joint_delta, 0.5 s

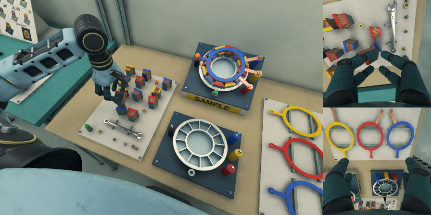R joints 133 74 -119 112 -75 98 36, 413 -340 1131, 0 0 -100, -100 0 0, 112, tips 19 -66 131, 19 66 131, -19 66 131, -19 -66 131. L joints 27 72 -22 128 80 -105 33, 370 308 1024, 0 1 -100, -98 19 0, 12, tips 19 15 129, 19 -13 129, -19 -14 129, -19 12 129. Torso joints 757. Base. Camera 118 26 1444, 51 21 -83, 38 -93 0

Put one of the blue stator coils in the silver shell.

R502499502498503503500500i500500500 L745356219586497465805512t500505502i500493502m500494502r500508503 T497 B500500500
